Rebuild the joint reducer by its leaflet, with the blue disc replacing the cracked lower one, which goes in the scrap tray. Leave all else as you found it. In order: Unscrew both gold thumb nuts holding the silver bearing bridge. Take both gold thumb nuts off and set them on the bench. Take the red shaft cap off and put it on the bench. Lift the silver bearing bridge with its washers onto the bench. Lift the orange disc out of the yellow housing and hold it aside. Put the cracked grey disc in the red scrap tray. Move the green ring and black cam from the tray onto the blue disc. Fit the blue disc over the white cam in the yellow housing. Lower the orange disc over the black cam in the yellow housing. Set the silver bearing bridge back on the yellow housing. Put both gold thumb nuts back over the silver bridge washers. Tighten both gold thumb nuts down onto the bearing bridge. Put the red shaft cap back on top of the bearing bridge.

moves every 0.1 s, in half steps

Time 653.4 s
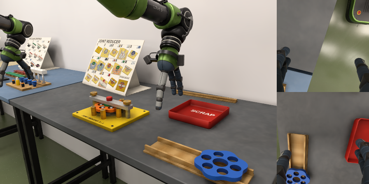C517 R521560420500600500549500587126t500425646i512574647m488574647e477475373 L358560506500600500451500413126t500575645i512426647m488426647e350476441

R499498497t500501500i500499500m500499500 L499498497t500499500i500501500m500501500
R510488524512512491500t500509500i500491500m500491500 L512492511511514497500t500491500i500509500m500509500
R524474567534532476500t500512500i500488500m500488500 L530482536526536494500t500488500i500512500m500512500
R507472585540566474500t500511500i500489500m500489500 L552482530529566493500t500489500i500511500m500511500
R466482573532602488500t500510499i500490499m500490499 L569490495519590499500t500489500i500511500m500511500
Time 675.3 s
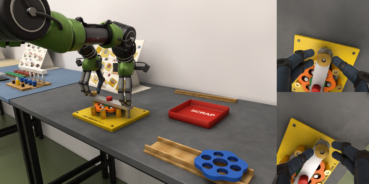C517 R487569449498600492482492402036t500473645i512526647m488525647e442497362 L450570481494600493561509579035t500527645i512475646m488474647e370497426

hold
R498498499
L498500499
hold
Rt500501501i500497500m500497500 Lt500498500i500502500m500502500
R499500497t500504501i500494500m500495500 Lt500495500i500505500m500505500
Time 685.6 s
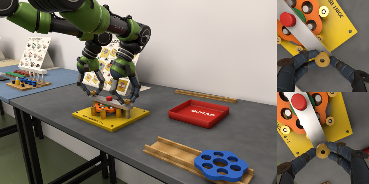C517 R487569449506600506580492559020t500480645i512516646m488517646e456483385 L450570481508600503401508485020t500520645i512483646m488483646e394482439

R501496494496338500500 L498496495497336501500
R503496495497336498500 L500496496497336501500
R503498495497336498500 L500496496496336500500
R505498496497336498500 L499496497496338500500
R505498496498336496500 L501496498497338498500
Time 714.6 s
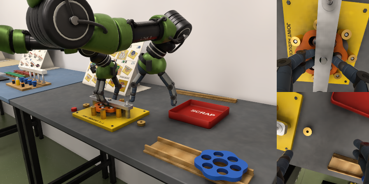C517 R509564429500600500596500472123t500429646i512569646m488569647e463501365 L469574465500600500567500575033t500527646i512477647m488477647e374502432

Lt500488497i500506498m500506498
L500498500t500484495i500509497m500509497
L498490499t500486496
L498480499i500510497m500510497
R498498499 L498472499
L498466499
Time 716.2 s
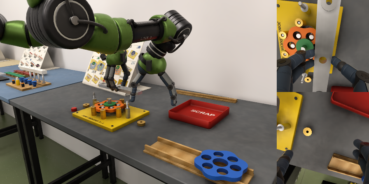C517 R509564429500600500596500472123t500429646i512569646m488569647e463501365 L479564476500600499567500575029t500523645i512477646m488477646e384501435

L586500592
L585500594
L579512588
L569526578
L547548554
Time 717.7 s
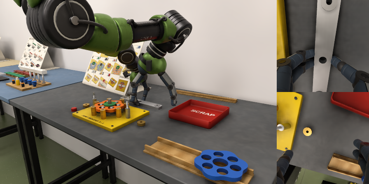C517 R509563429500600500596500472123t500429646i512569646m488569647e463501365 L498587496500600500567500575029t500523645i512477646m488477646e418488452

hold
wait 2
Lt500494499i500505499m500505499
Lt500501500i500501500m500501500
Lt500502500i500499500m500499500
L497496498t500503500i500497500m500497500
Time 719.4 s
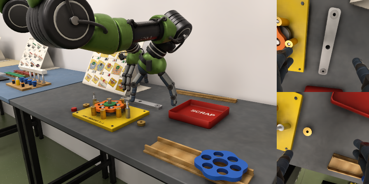C517 R509564429500600500596501472123t500429646i512569646m488569647e463501365 L495566493501600500561499579122t500571646i512431647m488431647e406495446

L477484476499484502500
L478486474500484500500i500499500
L478488474500484500500
L476490473500484500500
L476494470500482500500
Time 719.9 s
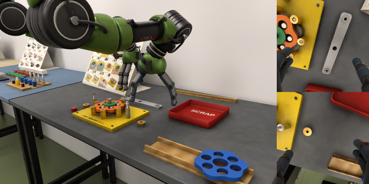C517 R509564429500600500596501472123t500429646i512569646m488569647e463501365 L491564488501600500552500586123t500571646i512430646m488431646e402497443

L474496469500482500500
L472498468500482500500
L472498468500482500500
L474498469500480500500
L472500468499480502500
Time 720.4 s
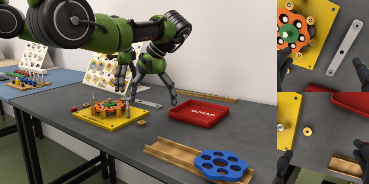C517 R509564429500600500596501472123t500429646i512569646m488569647e463501365 L486564481501600500540500592123t500571646i512430646m488431646e397498439

L475498467499480502500
L472498468500480500500
L472498468500482500500
L472500468500482500500
L472500468500482500500
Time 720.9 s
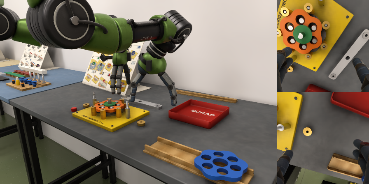C517 R509564429500600500596501472123t500429646i512569646m488569647e463501365 L481564475501600500528500596123t500571646i512430646m488431646e393500437

L472500468500480500500
L474498469500480500500
L473500466500480500500
L464508454499474502500
L454520447499468502500
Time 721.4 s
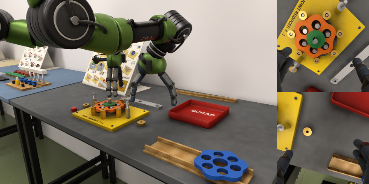C517 R509564429500600500596501472123t500429646i512569646m488569647e463501365 L476565468500600500513500599123t500571646i512430646m488431646e389500435

L461532455500472500500
L475542472
L489534487
hold
hold
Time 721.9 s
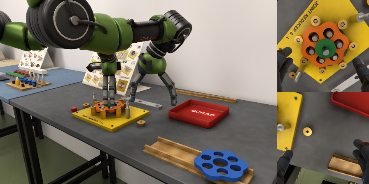C517 R509563429500600500596500472123t500429646i512569646m488569647e463501365 L472570463500600500503500600123t500571646i512430646m488431646e387501434

L498502499
hold
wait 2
L498514499
L498532499
L498544499
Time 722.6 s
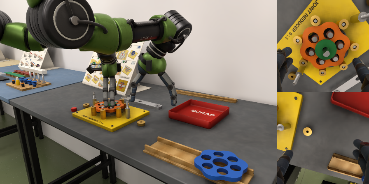C517 R509564429500600500596500472123t500429646i512569646m488569647e463501365 L472573463500600500503500600123t500571646i512430646m488431646e387501434

L498546499
L498534499500500500500
hold
hold
hold
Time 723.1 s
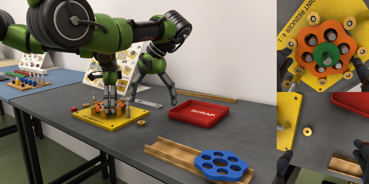C517 R509564429500600500596501472123t500429646i512569646m488569647e463501365 L472579463500600500503500600123t500571646i512430646m488431646e389501434

hold
Lt500496500i500505500m500505500
hold
Lt500496500i500505500m500505500
Lt500496500i500505500m500505500
Lt500496500i500505500m500505500
Lt500496500i500505500m500505500
Lt500496500i500505500m500505500
Lt500496499i500505500m500505500
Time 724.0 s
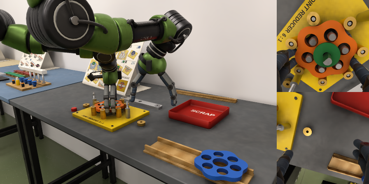C517 R509564429500600500596501472123t500429646i512569646m488569647e463501365 L472579463500600500503500600103t500562646i512441646m488442647e389501434

Lt500501500i500501500m500505500
Lt500498501i500503501m500502501
Lt500490502i500508501m500507501
Lt500482501i500513501m500511501
L498496499t500481501i500515501m500513501
L498488499t500482501i500516501m500514501
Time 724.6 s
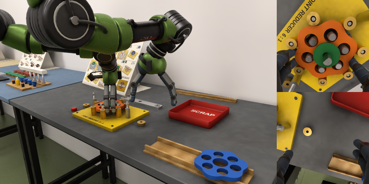C517 R509564429500600500596501472123t500429646i512569646m488569647e463501365 L472579463500600500503500600100t500559646i512442647m488444647e389501434

L498476499
L498462499
L498452499
L497444501
R495498502 L495440504
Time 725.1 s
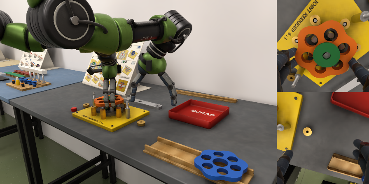C517 R509564429500600500596501472123t500429646i512569646m488569647e463501365 L472572463500600500503500600100t500559646i512442647m488444647e387501434

R480498514 L486448524
R460498530 L473462547
R431498553 L458478578
R407498571 L447490598
R387498586 L438496614
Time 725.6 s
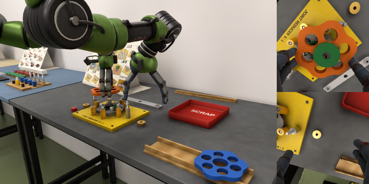C517 R501563436500600500596500472123t500429646i512569646m488569647e461501366 L467565473500600500503500600100t500559646i512442647m488444647e383501434

R377498591 L436498622
R372498596 L433498623
R375498595 L436498622
R384504588502500501500 L439498612
R397514577 L446500600
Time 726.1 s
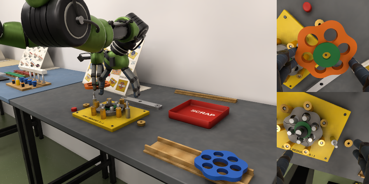C517 R477563454500600500596499472123t500429646i512569646m488569647e460501370 L455565498500600499503501600100t500559646i512442647m488444647e380502436

R427530553 L456502581
R458542529502500501500 L467504559
R482536511 L479504537
R495522502
R498508499
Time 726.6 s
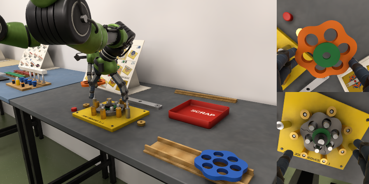C517 R468570461500600500596500472123t500429646i512569646m488569647e460500374 L448566510500600500503500600100t500559646i512442647m488444647e381501438

hold
hold
hold
R500514500
R499528502
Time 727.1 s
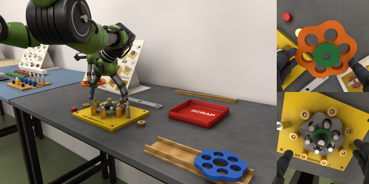C517 R468571461500600500596500472123t500429646i512569646m488569647e460500375 L448566510500600500503500600100t500559646i512442647m488444647e381501438

R499542502
R499548502
R500550500
R499546497
R499532497
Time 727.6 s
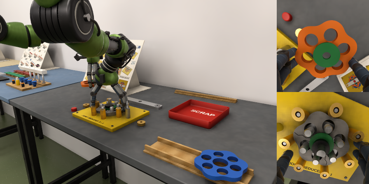C517 R468580462500600500596500472123t500429646i512569646m488569647e461500377 L448566510500600500503500600100t500559646i512442647m488444647e381501438

hold
hold
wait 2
Rt500504500i500495500m500496500
Rt500505500m500495500
Ri500495500m500495500
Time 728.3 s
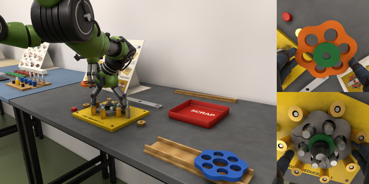C517 R468582462500600500596500472116t500432646i512566646m488566647e461500378 L448566510500600500503500600100t500559646i512442647m488444647e381501438

Rt500504500i500495500m500495500
Rt500505500i500494500m500495500
Ri500494500m500495500
Rt500504500i500494500m500495500
Rt500499500i500499500m500495500
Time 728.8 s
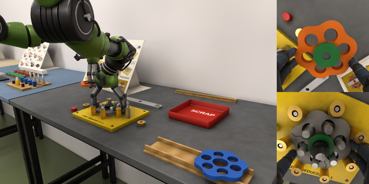C517 R468582462500600500596500472104t500438646i512560646m488559647e461500378 L448566510500600500503500600100t500559646i512442647m488444647e381501438

Rt500501500i500498501m500499500
Rt500508501i500493501m500495501
Rt500516502i500487502m500490502
Rt500519502i500484502m500486502
R498496499m500486501
R498488499t500518501i500483501m500485501
R498474499
R500460500
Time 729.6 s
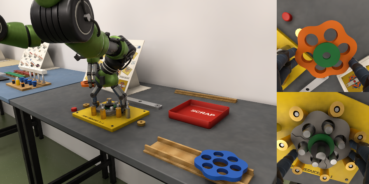C517 R468581462500600500596500472101t500441646i512559647m488558647e461500377 L448566510500600500503500600100t500559646i512442647m488444647e381501438

R498448499
R500438500
R501434498
R511438497500504500500
R526444494500512500500
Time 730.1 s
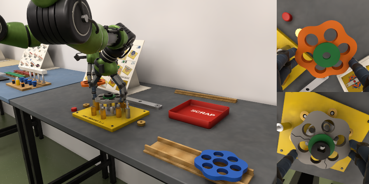C517 R468571462500600500596500472101t500440646i512559647m488558647e460500375 L448566510500600500503500600100t500559646i512442647m488444647e381501438

R558462491500526500500
R588478490500538500500
R617490488500550500500
R634496486500558500500
R641498486500562500500
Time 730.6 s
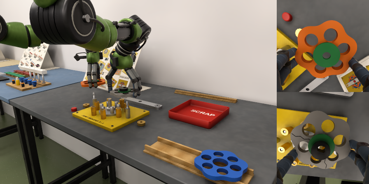C517 R486565461499600500585501448101t500440646i512559647m488558647e463500374 L448566510500600500503500600100t500559646i512442647m488444647e381501438

R644498485499562497500
R645502483499562497500
R644506485499562497500
R644516485501562498500
R641528486501562498500
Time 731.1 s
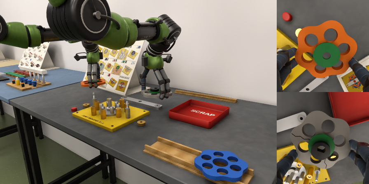C517 R514566458499600500556500417101t500440646i512559647m488558647e470499377 L448566510500600500503500600100t500559646i512442647m488444647e380501438

R640536485501560498500
R635542485499560497500
R626542484499554497500
R614540486499550497500
R591532489501540498500
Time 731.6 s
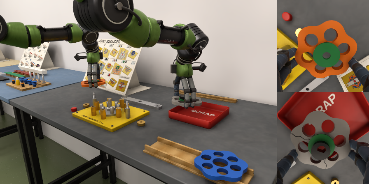C517 R541574455499600500520500402101t500440646i512559647m488558647e482494383 L448566510500600500503500600100t500559646i512442647m488444647e380501438

R568524493501530498500
R540514495501518498500
R521504496499510497500
hold
hold
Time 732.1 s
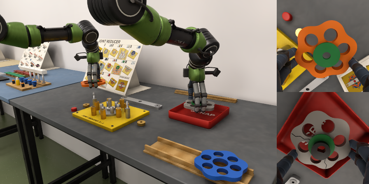C517 R550578455500600500506500400101t500440646i512559647m488558647e488492385 L448566510500600500503500600100t500559646i512442647m488444647e380501438

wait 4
R497498501
hold
hold
R497498501
hold
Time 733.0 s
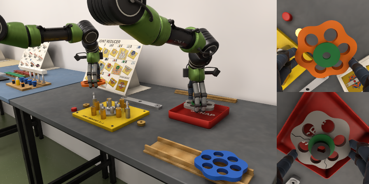C517 R550578455500600500506500400101t500440646i512559647m488558647e488492386 L448566510500600500503500600100t500559646i512442647m488444647e380501438

hold
hold
R497512494501500498500
R496526491502500497500
R494538490
R495542493
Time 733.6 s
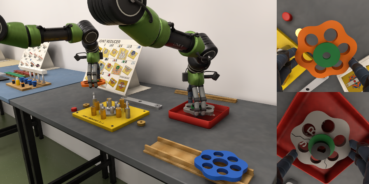C517 R550582454501600500506500400101t500440646i512559647m488558647e488492386 L448566510500600500503500600100t500559646i512442647m488444647e380501438

R498538496
R499530497
R498516499
hold
hold
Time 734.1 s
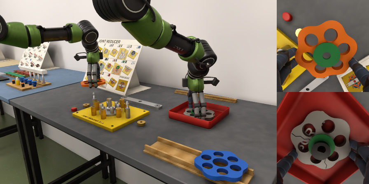C517 R550586454502600500506500400101t500441646i512559647m488558647e491490388 L448566510500600500503500600100t500559646i512442647m488444647e380501438

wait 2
Rt500509501i500492501m500493501
Rt500499500i500500501m500500501
Rt500499500i500501500m500501500
R498498496t500498500i500502500m500503500
R498484496t500497500i500504500m500504500
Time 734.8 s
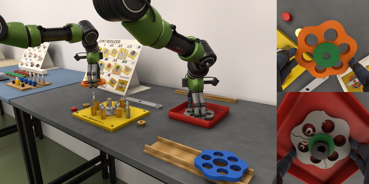C517 R550586454502600500506500400106t500438645i512561647m488560647e491490388 L448566510500600500503500600100t500559646i512442647m488444647e380501438

R498468496
R497454498
R497452498t500499500m500501500
R497462498m500501500
hold
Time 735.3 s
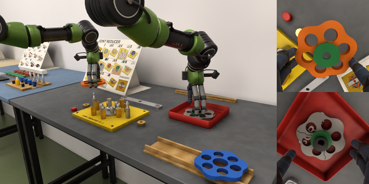C517 R549579454502600501506500400112t500435645i512564647m488563647e487492385 L448566510500600500503500600100t500559646i512442647m488444647e380501438

hold
hold
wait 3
R498498499t500498500i500501500m500502500
Rt500495500i500504500m500505500
Rt500492500i500508500m500508500
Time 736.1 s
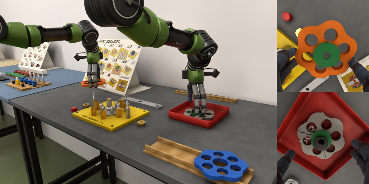C517 R550579454502600500506500400116t500433645i512566647m488566647e487492384 L448566510500600500503500600100t500559646i512442647m488444647e380501438

Rt500492500i500508500m500508500 L498498499
Lt500482501
hold
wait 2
R498498499500506500500t500505500i500496500m500496500
R501498498500512500500t500513500i500488500m500488500
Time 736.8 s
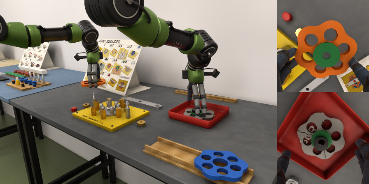C517 R550579454502600500506500400126t500426645i512573647m488573647e487492384 L448566510500600500503500600100t500559646i512442647m488444647e380501438

R503498499500516500500i500488500
R503498499500518500500t500511500i500489500m500489500
R502498501500518500500t500512500i500489500m500489500
R502498501500518500500t500512500i500489500m500489500
R503498499500518500500t500512500i500489500m500489500
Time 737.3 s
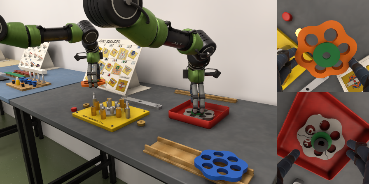C517 R550579454501600500494500400092t500446646i512554647m488554647e486493384 L448566510500600500503500600100t500559646i512442647m488444647e380501438

R503500499502520501500t500512497i500489499m500489499
R503500499500520500500t500512492i500489494m500489495
R503500499500520500500t500513487i500488490m500488490
R503498499500518500500t500505493i500489486m500489486
R503498499500518500500t500504493i500496493m500496493
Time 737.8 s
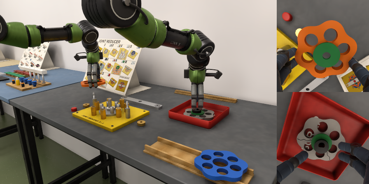C517 R551579454501600500481500402055t500464635i512535637m488535638e485493384 L448566510500600500503500600100t500559646i512442647m488444647e380501438

R502498501500518500500t500501497i500499496m500499496
R502498501500520500500t500504497i500500501m500500501
R502498501500520500500t500501500i500500499m500500499
R503498499500518500500t500504499i500497499m500497499
R503498499500518500500t500507498i500494498m500494498
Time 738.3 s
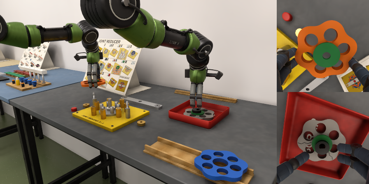C517 R552579454500600500468500405050t500467632i512533634m488534634e485493384 L448566510500600500503500600100t500559646i512442647m488444647e380501438

R503500499500518500500t500508497i500493498m500493498
R502502501500518500500t500497500i500501499m500501499
R501502498500516500500
R503502499501516498500t500494501
R501502498500514500500
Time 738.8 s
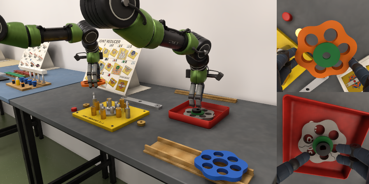C517 R553579455500600500457500410048t500467631i512532632m488532632e484493384 L448566510500600500503500600100t500559646i512442647m488444647e380501438

R501504498500512500500
R500504500
R498506499
R498506499
R498506499
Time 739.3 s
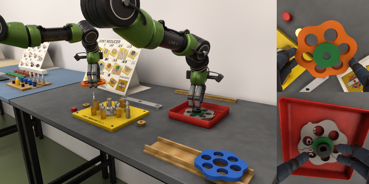C517 R553581455500600500452500412049t500466631i512532632m488533632e485493385 L448566510500600500503500600100t500559646i512442647m488444647e380501438

R498508499
R498512499
R499514497
R499510497
R498506496
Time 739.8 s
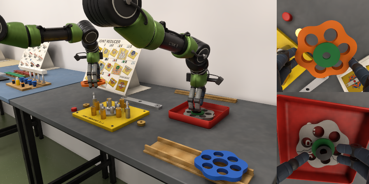C517 R553583455500600500453500412049t500466631i512532632m488533632e486492386 L448566510500600500503500600100t500559646i512442647m488444647e380501438

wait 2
R498498499
hold
R498500499
R498506499500502500500
R497514498
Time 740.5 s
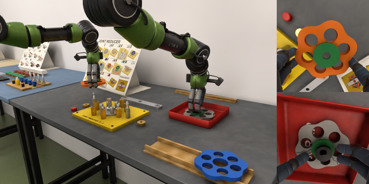C517 R553584455500600500452500412049t500466631i512532632m488533632e486492386 L448566510500600500503500600100t500559646i512442647m488444647e380501438

R497520498
R497520498
R498514496
hold
hold
